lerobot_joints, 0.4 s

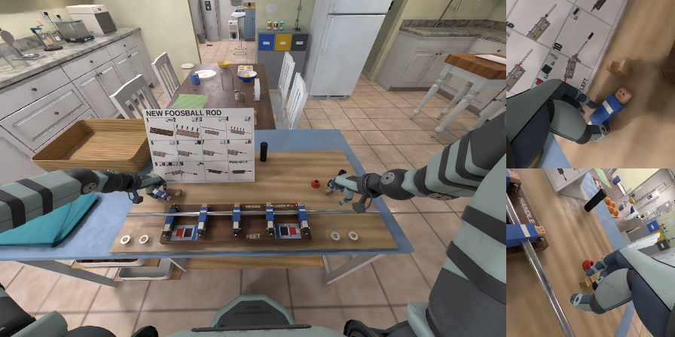R joints 151 6 -33 128 -38 2 -42, 441 -288 933, -1 0 -100, 94 35 -1, 22, tips 12 15 104, 12 63 105, 5 36 62, -8 34 55. L joints 127 61 27 95 21 -10 -79, 533 364 847, -1 -1 -100, -90 43 0, 19, tips 12 -18 104, 12 -61 105, 5 -37 62, -9 -34 55. Torso joints 680. Base. Camera 134 -1 1412, 68 -2 -74, -2 -100 0
{"right_j1.pos": 151.3, "right_j2.pos": 5.8, "right_j3.pos": -32.5, "right_j4.pos": 127.8, "right_j5.pos": -37.5, "right_j6.pos": 2.3, "right_j7.pos": -41.8, "right_grip.pos": 27, "right_thumb_x.pos": 12.3, "right_thumb_y.pos": 15.4, "right_thumb_z.pos": 104.1, "right_index_x.pos": 12.4, "right_index_y.pos": 63.1, "right_index_z.pos": 105.4, "right_middle_x.pos": 4.9, "right_middle_y.pos": 36.1, "right_middle_z.pos": 61.6, "right_ring_x.pos": -8.2, "right_ring_y.pos": 33.8, "right_ring_z.pos": 55.1, "left_j1.pos": 126.9, "left_j2.pos": 61.1, "left_j3.pos": 26.8, "left_j4.pos": 94.8, "left_j5.pos": 21.4, "left_j6.pos": -10.1, "left_j7.pos": -78.7, "left_grip.pos": 23, "left_thumb_x.pos": 12.4, "left_thumb_y.pos": -17.5, "left_thumb_z.pos": 104.3, "left_index_x.pos": 12.4, "left_index_y.pos": -61.2, "left_index_z.pos": 105.3, "left_middle_x.pos": 5.0, "left_middle_y.pos": -36.7, "left_middle_z.pos": 62.5, "left_ring_x.pos": -8.7, "left_ring_y.pos": -34.1, "left_ring_z.pos": 55.1, "t1.pos": 679.6, "forward.pos": 0.0, "left.pos": 0.0, "turn_left.pos": 0.0}

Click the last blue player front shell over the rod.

{"right_j1.pos": 151.3, "right_j2.pos": 5.8, "right_j3.pos": -32.5, "right_j4.pos": 127.8, "right_j5.pos": -37.5, "right_j6.pos": 2.3, "right_j7.pos": -41.7, "right_grip.pos": 27, "right_thumb_x.pos": 12.3, "right_thumb_y.pos": 15.4, "right_thumb_z.pos": 104.1, "right_index_x.pos": 12.3, "right_index_y.pos": 63.6, "right_index_z.pos": 105.3, "right_middle_x.pos": 4.9, "right_middle_y.pos": 36.4, "right_middle_z.pos": 61.2, "right_ring_x.pos": -8.2, "right_ring_y.pos": 33.8, "right_ring_z.pos": 55.3, "left_j1.pos": 125.8, "left_j2.pos": 60.9, "left_j3.pos": 26.8, "left_j4.pos": 94.4, "left_j5.pos": 20.3, "left_j6.pos": -9.8, "left_j7.pos": -78.8, "left_grip.pos": 0, "left_thumb_x.pos": 13.3, "left_thumb_y.pos": -30.5, "left_thumb_z.pos": 102.5, "left_index_x.pos": 14.1, "left_index_y.pos": -47.1, "left_index_z.pos": 102.8, "left_middle_x.pos": 5.0, "left_middle_y.pos": -36.6, "left_middle_z.pos": 60.4, "left_ring_x.pos": -8.7, "left_ring_y.pos": -34.2, "left_ring_z.pos": 54.4, "t1.pos": 679.6, "forward.pos": 0.0, "left.pos": 0.1, "turn_left.pos": 0.0}
